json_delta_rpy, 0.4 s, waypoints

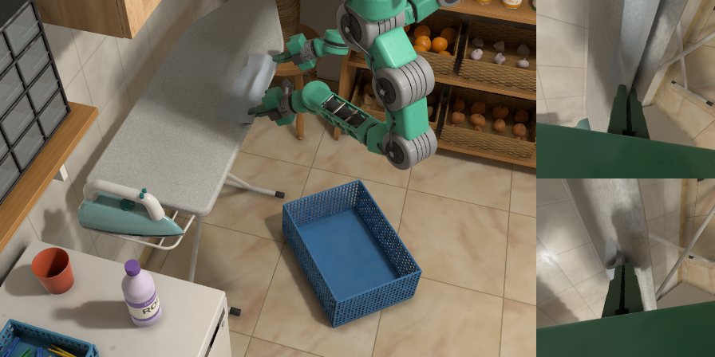R 342 -142 895, 87 0 -50, -50 0 -87, 2. L 342 127 892, 87 -1 -50, -50 1 -87, 2. Base. Camera -123 1463 2218, 19 -63 -76, -96 -29 0

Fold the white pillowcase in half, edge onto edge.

{"right": {"position": {"x": -1.2, "y": -0.4, "z": -1.5}, "rotation": {"roll": -0.1, "pitch": 0.1, "yaw": -0.1}, "grip": 0.00}, "left": {"position": {"x": 0.1, "y": 0.2, "z": 0.0}, "grip": 0.05}, "base": {"forward": 0.0, "left": 0.1, "turn_left": 0.0}}
